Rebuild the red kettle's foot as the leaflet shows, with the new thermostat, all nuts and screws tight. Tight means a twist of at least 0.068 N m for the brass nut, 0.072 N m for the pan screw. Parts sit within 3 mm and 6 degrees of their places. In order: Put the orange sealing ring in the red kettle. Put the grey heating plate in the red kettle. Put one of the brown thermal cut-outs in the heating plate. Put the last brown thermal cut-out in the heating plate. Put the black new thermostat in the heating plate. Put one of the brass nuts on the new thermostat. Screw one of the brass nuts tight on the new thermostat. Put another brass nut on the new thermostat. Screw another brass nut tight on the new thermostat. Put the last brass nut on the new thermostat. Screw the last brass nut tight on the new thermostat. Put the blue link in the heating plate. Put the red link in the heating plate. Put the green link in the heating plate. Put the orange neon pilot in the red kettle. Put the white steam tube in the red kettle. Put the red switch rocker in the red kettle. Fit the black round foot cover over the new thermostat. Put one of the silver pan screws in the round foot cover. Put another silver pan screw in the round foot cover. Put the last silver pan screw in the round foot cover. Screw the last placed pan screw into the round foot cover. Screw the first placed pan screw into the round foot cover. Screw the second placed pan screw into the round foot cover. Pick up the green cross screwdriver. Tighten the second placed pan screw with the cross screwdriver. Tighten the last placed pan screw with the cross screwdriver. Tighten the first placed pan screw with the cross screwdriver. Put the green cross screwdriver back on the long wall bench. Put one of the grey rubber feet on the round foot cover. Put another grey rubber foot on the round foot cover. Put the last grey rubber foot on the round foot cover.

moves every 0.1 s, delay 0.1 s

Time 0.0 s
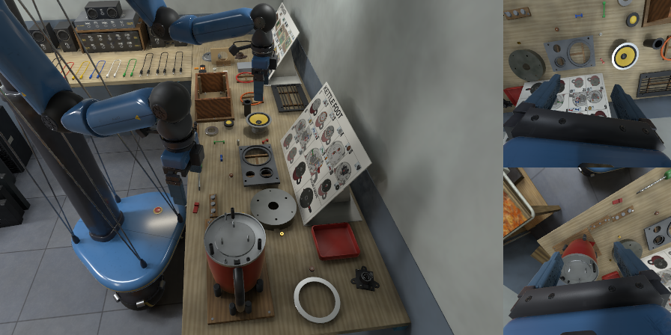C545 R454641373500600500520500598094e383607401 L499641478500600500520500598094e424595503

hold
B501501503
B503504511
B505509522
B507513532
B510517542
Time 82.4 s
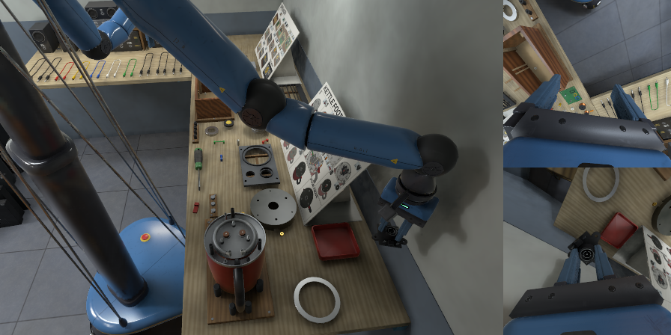C545 R570652349500600500424500565028e496587379 L396646572500600500412500548094e362612504

hold
hold
R499488500
R497479499500499500500
R482486492500494500500
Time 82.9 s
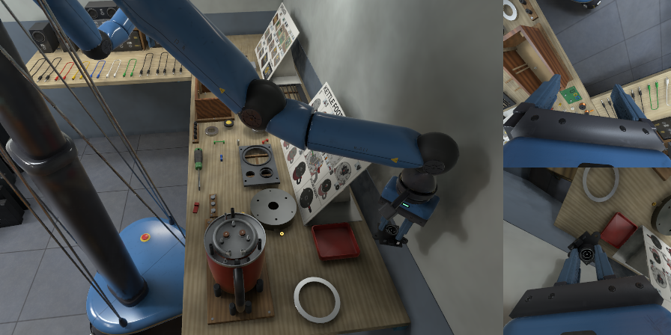C545 R570650349500600500424500565028e495588379 L396646572500600500412500548094e363612504

R464497486500489501500
R457502483501487501500
R456503482501486500500
R456503482500486500500
R457503483500486501500
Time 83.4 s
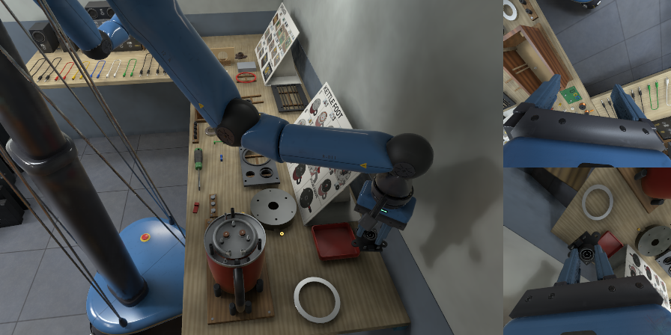C545 R552647342500600500412500548028e482599378 L396646572500600500412500548094e363612504

R458503483500486501500
R460503484500487500500
R475501490500492500500
hold
R500500500
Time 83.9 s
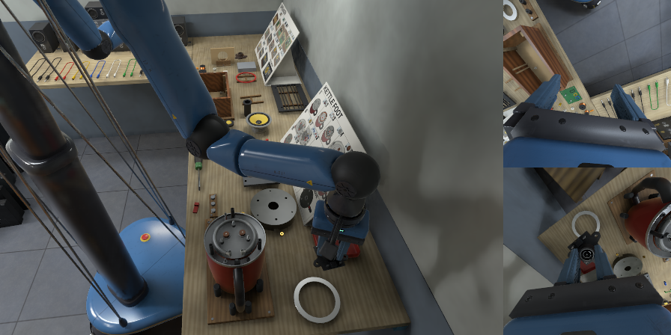C545 R532648334501600501404501527028e468608379 L396646572500600500412500548094e363612504

hold
hold
hold
B500503499
B501512496
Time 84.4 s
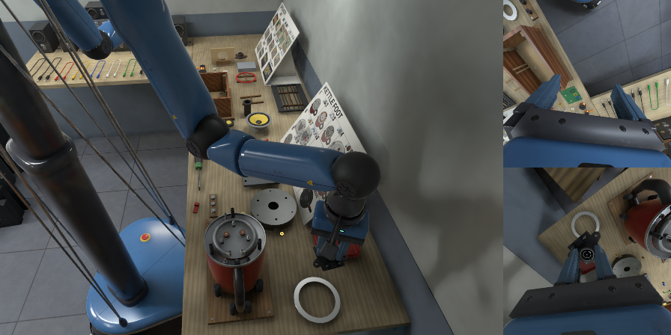C545 R532649334500600500404500527028e468607379 L396646572500600500412500548094e363612504

B503525491
B504536487
B505546484
B505553482
B506556480
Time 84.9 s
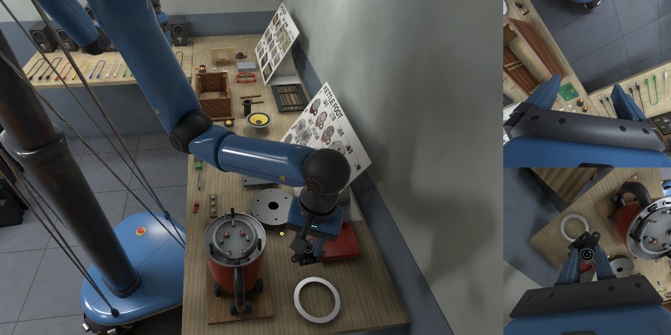C545 R518649338500600501405499530028e455607386 L392646582500600500414500552094e355612515

B506556479
B506555480
B505549482
B505541485
B504531488
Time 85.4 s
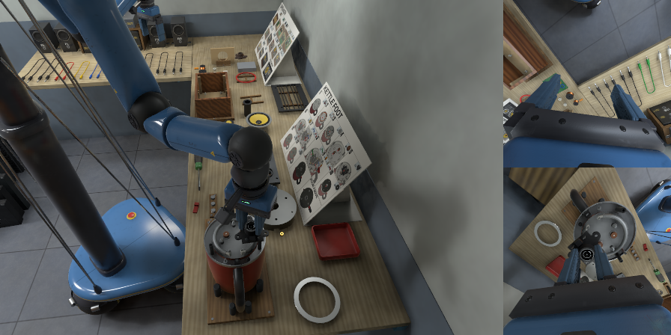C545 R489648350500600500407500538028e431607402 L381646603500600500419500558094e340612538

B502520493
R502502497500500501500
hold
hold
hold
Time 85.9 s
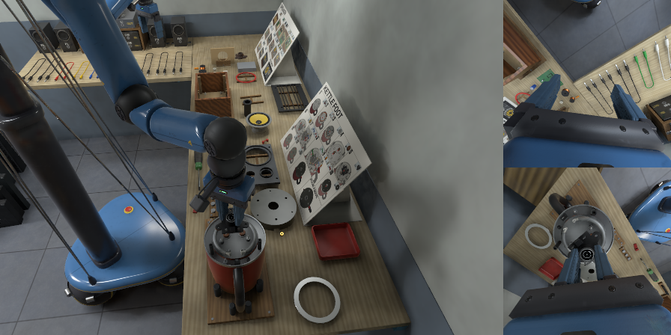C545 R480648355500600500408500540028e424607407 L379646609500600500420500560094e336612546

hold
hold
R498504503
R499511502
R500509500
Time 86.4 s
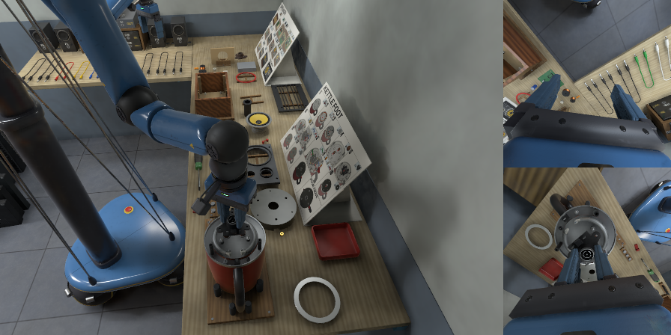C545 R480649355500600500408500540028e424608407 L379646609500600500420500560094e336612545

hold
hold
hold
hold
hold
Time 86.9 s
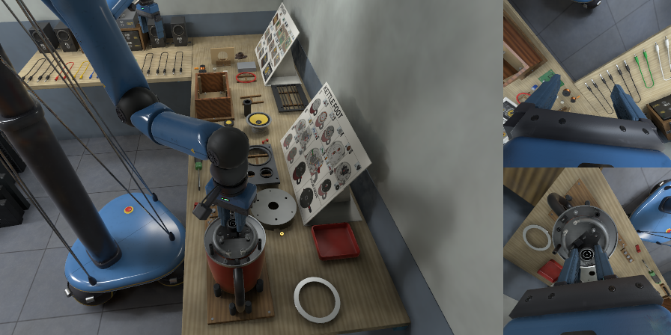C545 R481652354499600500408499540028e423608408 L379646608500600500420500560094e336612545

hold
R500499499
hold
hold
hold
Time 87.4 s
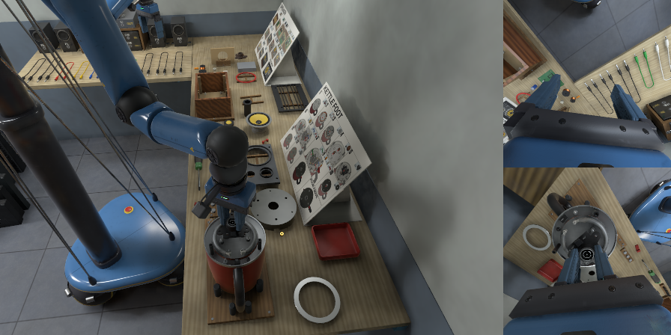C545 R480651354500600500408500540028e423608408 L379646609500600500420500560094e336612545

hold
R500500500
R502501498
R502502497
R501503497
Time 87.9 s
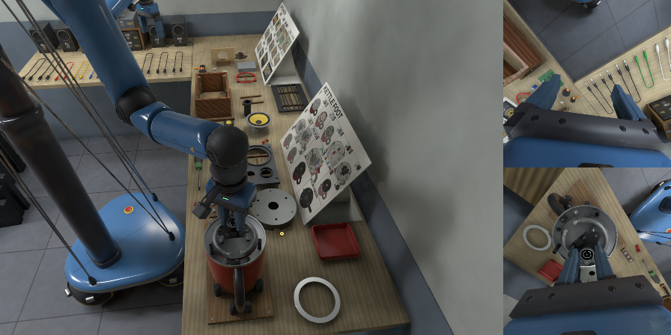C545 R481652354500600500408500540028e423608408 L379646609500600500420500560094e336612545

R501503498
R500503499
R500504500
R500505501
R500505501
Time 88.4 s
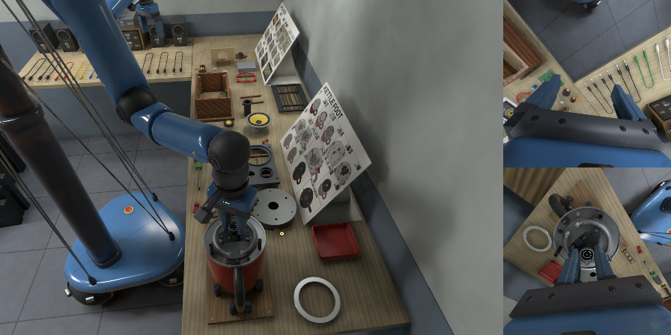C545 R481654353500600500408500540028e424607407 L379646609500600500420500560094e336612545

R499505500
R499504499
R500504500
R500505500
R500505500
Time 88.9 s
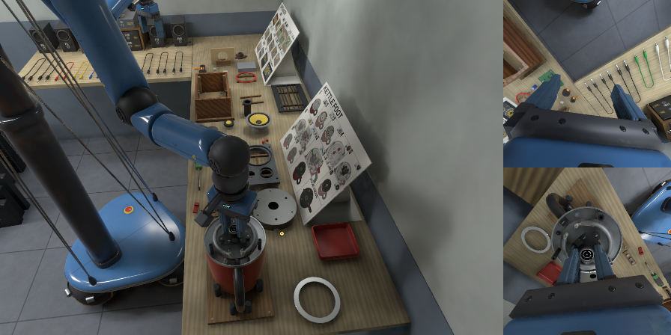C545 R481656353500600500408500540028e423608407 L379646609500600500420500560094e336612545

R499503500
R500501500
hold
hold
R500500500500500500515
R500500500500500500508
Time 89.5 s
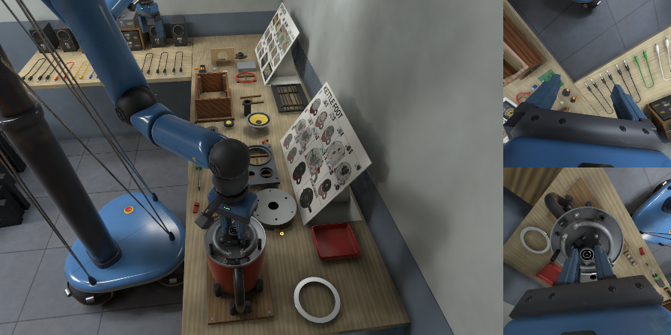C545 R481658353500600500408500540028e423608408 L379646609500600500420500560094e336612545

hold
hold
hold
hold
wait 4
R500495500
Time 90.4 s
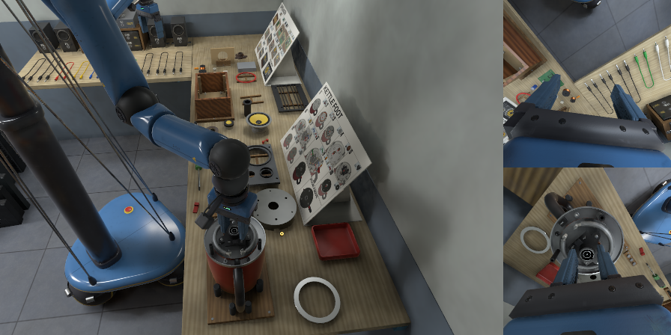C545 R481658353500600500408500540036e423608408 L379646609500600500420500560094e336612545

R500485500
R500484500
R499492500
hold
R500500500
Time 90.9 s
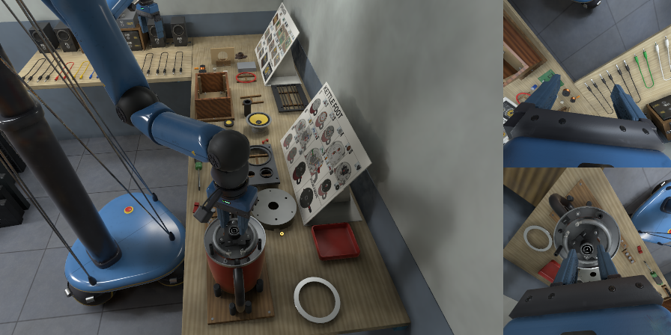C545 R481653353500600500408500540036e424607407 L379646609500600500420500560094e336612545

hold
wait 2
R500500499
R501501499
hold
R500500500
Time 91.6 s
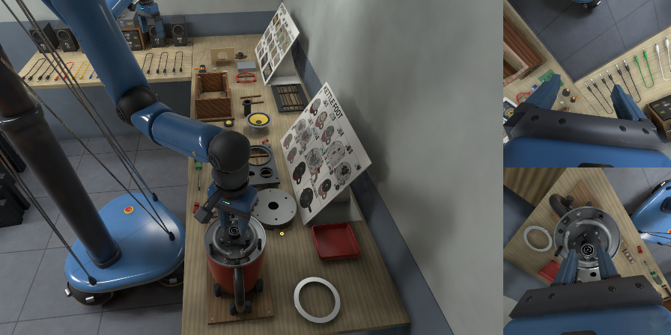C545 R481653353500600500408500540036e424607407 L379646609500600500420500560094e336612545

hold
R499499500
R500497500
R500496500
R500497500
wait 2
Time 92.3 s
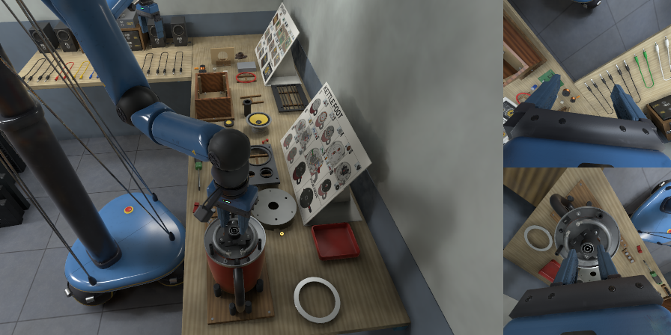C545 R481652353500600500408500540036e424607407 L379646609500600500420500560094e336612545

B500498500
B502491499
B506478499
B510465499
B512456499
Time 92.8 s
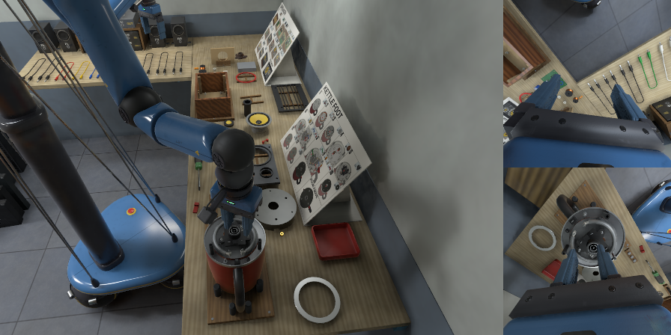C545 R485651350501600500408501540036e428607404 L383646606501600499420501560094e341612543

B513453498
B512455499
B510464499
R495495502 B506478499
hold
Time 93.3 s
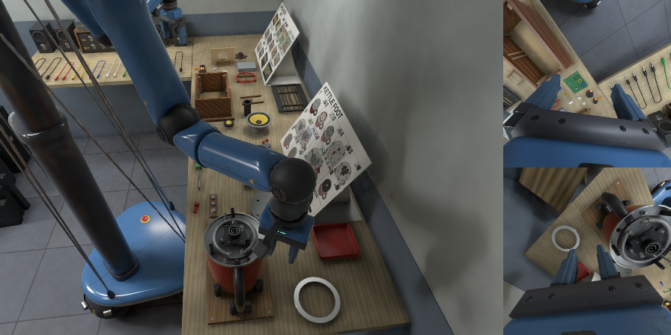C545 R508654335499600501409499540036e449607391 L408646592499600500420499561094e362612530

hold
hold
hold
hold
hold
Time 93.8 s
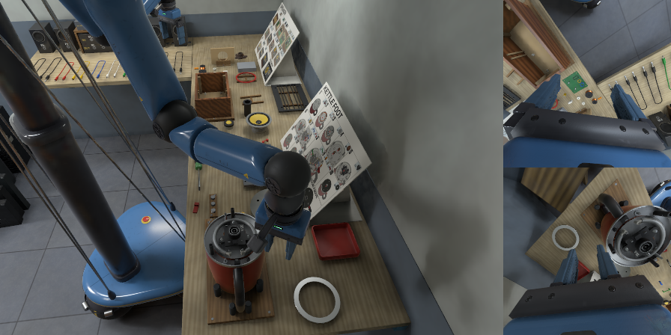C545 R506651337500600500409500540036e450607390 L406646593500600500420501560094e363612530

hold
hold
hold
hold
R503497523500490500486
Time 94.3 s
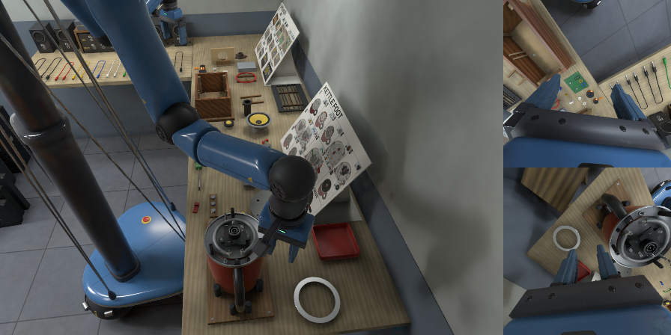C545 R507652336500600500409500540036e450607390 L407646592500600500420500561094e364612529

R508497545500480500500
R509499553500477500500
R509501553500477500500
R507508550501478500500
R505518544501480500500
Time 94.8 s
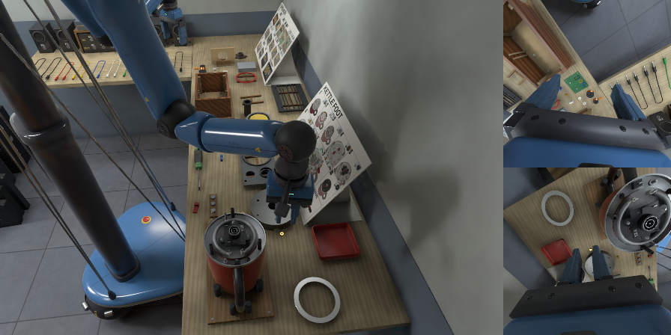C545 R511652360500600499400500504022e447612402 L407646592500600500420500561094e364612529

R504532534501485500500
R504544524500490500500
R504549519500492500500
R503550517501492500500
R502551517500492499500
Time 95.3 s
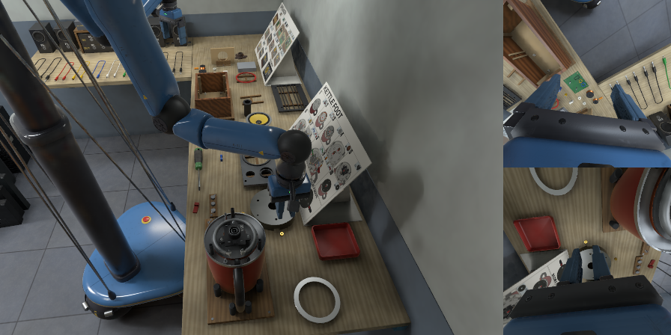C545 R514673376499600500402499480022e442615410 L407646592500600500420500561094e364612530

R502550517500493499500
R501547515500494499500
R501541511500495499500
R501525505
hold
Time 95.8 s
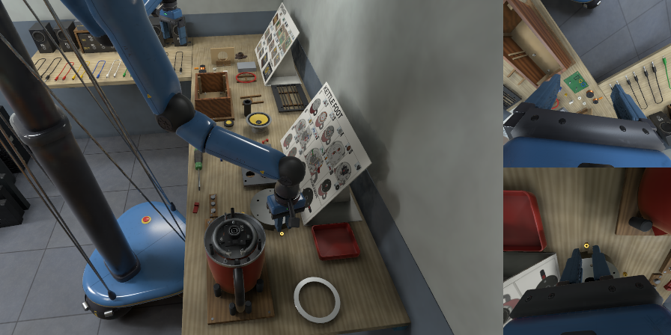C545 R514698384500600500405500468022e443615411 L407646592500600500420500560094e364612530

R500500500500500500500
hold
R500501500
R500507500500499500500
R501515500500497500500
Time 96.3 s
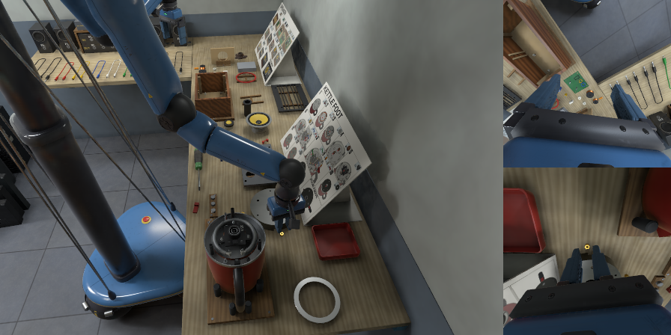C545 R515700384500600500405500468022e444615411 L407646592500600500420500560094e364612530

R501518500500496500500
R501517500500497499500
R500515500
R499511500
R500505500
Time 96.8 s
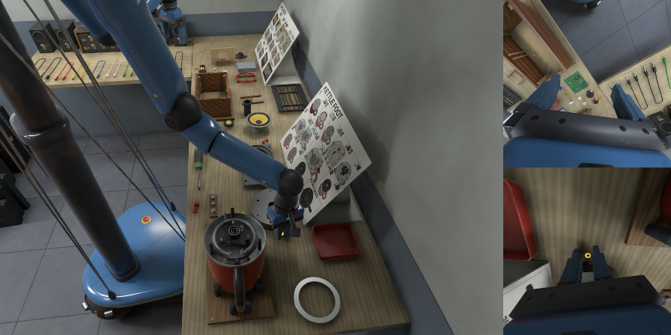C545 R515709384500600500407500464022e448613410 L407646592500600500420500561094e364612530

hold
hold
R499500500500500501478
hold
hold
hold
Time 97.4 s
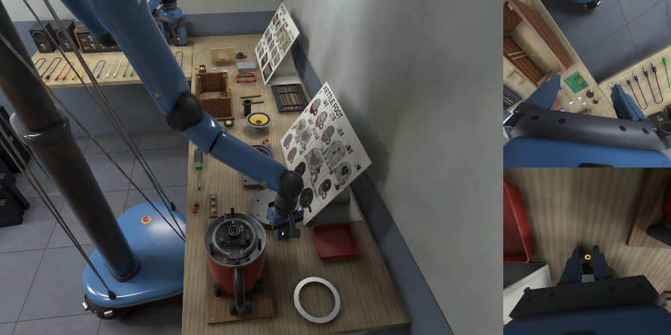C545 R515710384500600500407500464022e450612409 L407646592500600500420500561094e364612530

hold
hold
hold
hold
R500481498500504500500
R499462495500510500500
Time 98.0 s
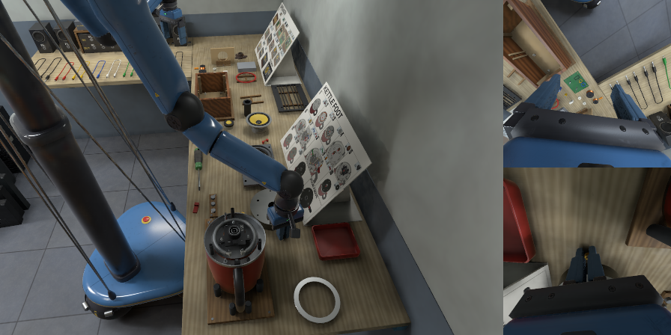C545 R515709384499600500406499465010e450612409 L407646592500600500420500560094e364612530

R497453491500519500500
R496451488500528500500
R496452485500533500500
R496455483500535500500
R495460482500539501500
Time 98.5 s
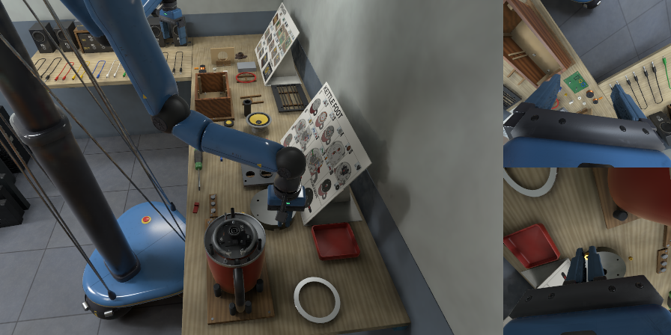C545 R513683378501600500401501511010e441616411 L407646592500600500420500560094e364612530

R495463481501542501500
R495463480501542500500
R495463480500542500500
R494464480500542501500
R494466481500542501500
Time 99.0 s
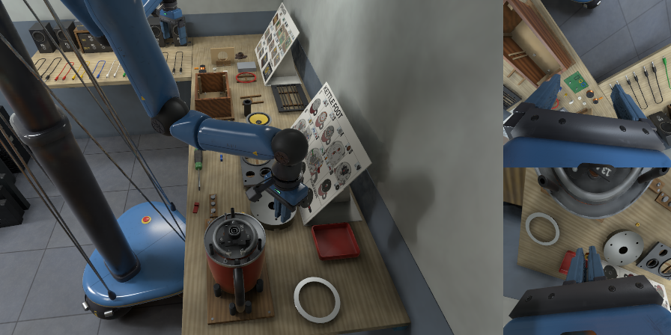C545 R510662367501600500438500579010e441615408 L407646592500600500420500560094e364612530

R495474481500542500500
R495483480500542500500
R495491480500542500500
R495496481500542500500
R495498481500542500500
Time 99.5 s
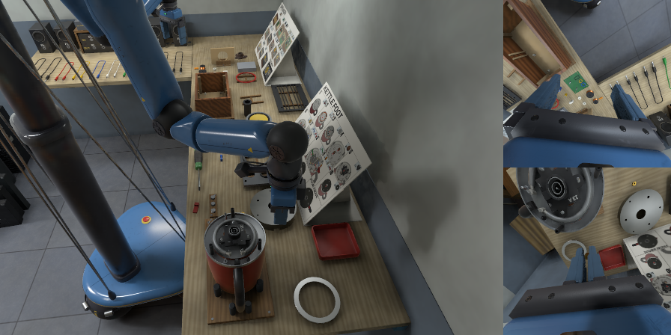C545 R507652357500600500515500599010e444613403 L407646592500600500420500560094e364612530

R495498481500542500500
R494499481500542500500
R495499482500539500500
R497499489500524500500
R499499497500508500500
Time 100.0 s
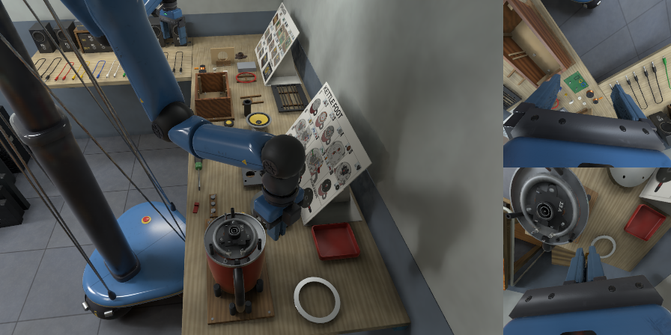C545 R505651347500600500578500562010e446611398 L407646592500600500420500561094e364612530

hold
R500500501500500500500
hold
B498506500
B495517500
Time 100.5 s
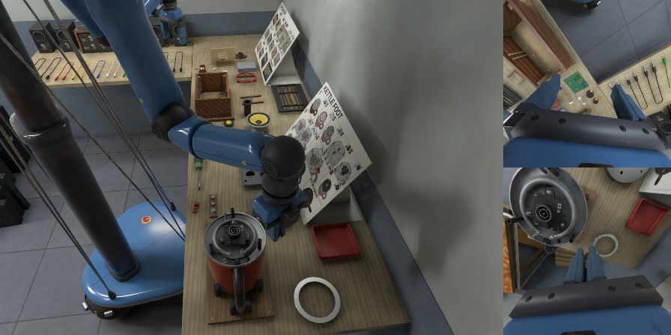C545 R504651347500600500580500559010e446611397 L407646592500600500420500560094e364612530

B492529500
B490538501
B488542501
B489541501
B490536501
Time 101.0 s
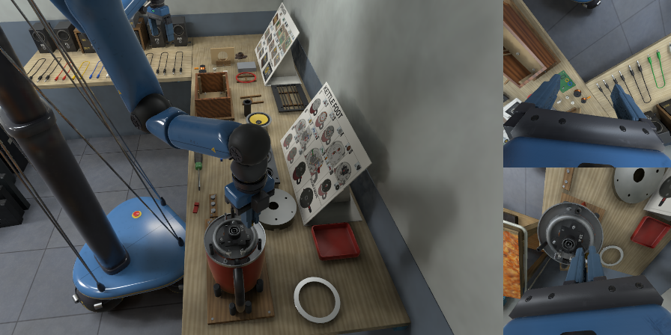C545 R488651357500600500580500560010e431611406 L389646603500600500420500560094e349612538

B493527501
B496514500
hold
R504503497
hold
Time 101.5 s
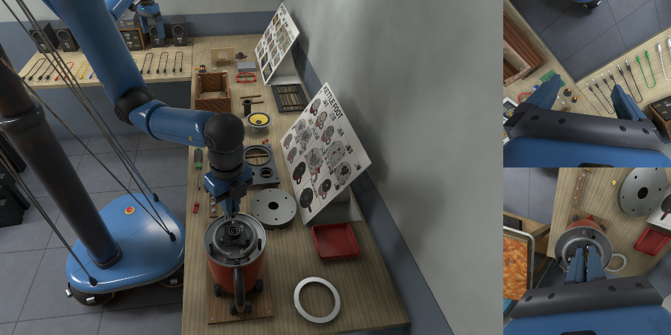C545 R479651362500600500580500560010e420611413 L381646608500600500420500560094e338612545

hold
hold
R494504504
R493511504
R496509502
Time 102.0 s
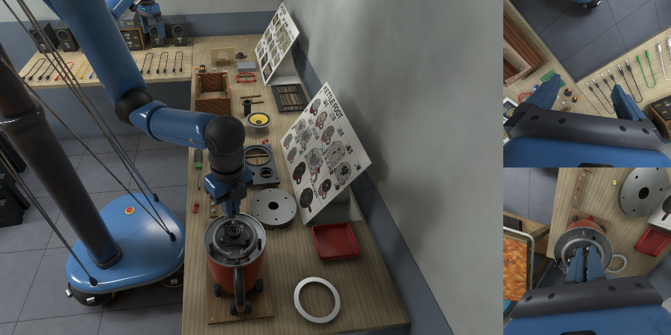C545 R478653363500600500580500560010e420612413 L381646608500600500420500560094e338612545

hold
R501501499
R500500500
hold
hold
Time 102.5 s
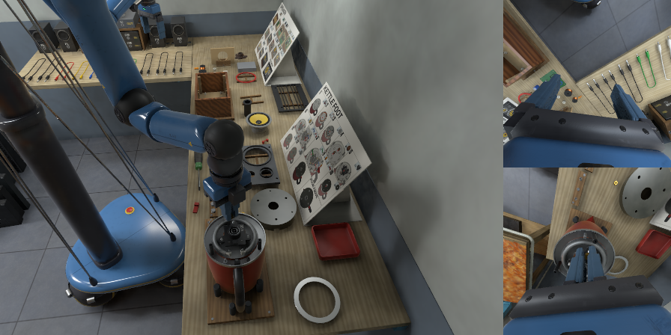C545 R478654363500600500580500560010e419612414 L381646607500600500420500560094e338612545

R499499501
hold
R500500501
hold
hold
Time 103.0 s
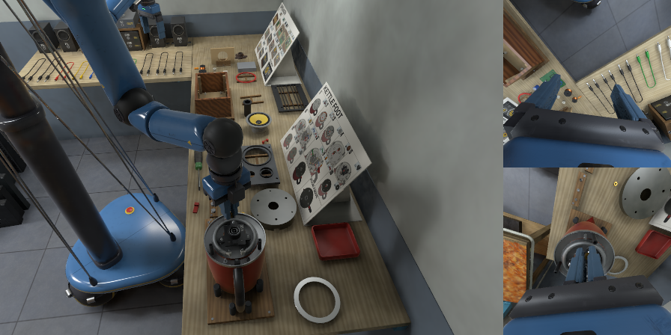C545 R478654363500600500580500560010e419612414 L381646608500600500420500560094e338612545

hold
R500500499
R502501497
R504501497
R504502497
R502504498
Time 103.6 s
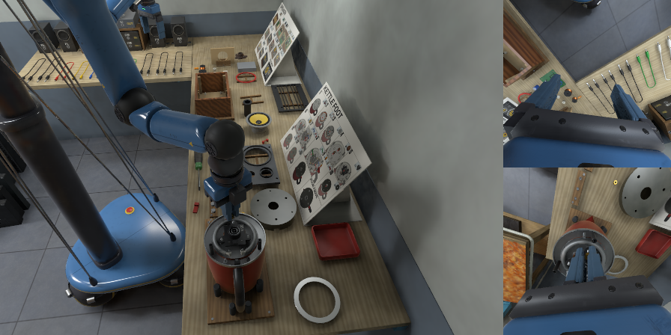C545 R479655363500600500580500560010e419612414 L381646608500600500420500560094e338612545

R500505499
R499504500
R500505500
R500505500
R500505500
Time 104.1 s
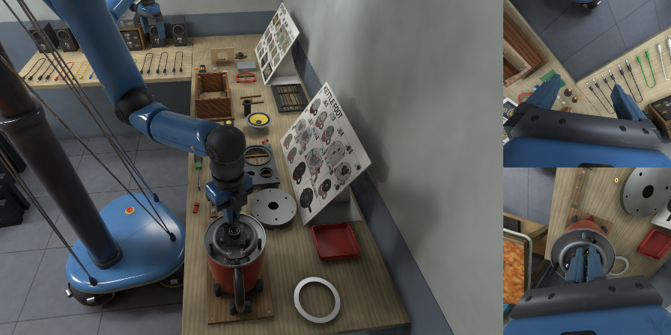C545 R479658362500600500580500560010e419612413 L381646608500600500420500560094e338612545

R500504500
hold
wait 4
R500500498
hold
hold
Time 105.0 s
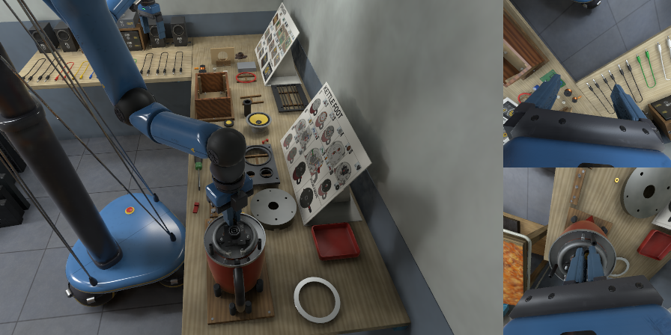C545 R479659362500600500580500560010e419612414 L381646608500600500420500560094e338612545

hold
R501501499500523500500
R502502499500546500500
R503502499500554500500
R503502499500555500500
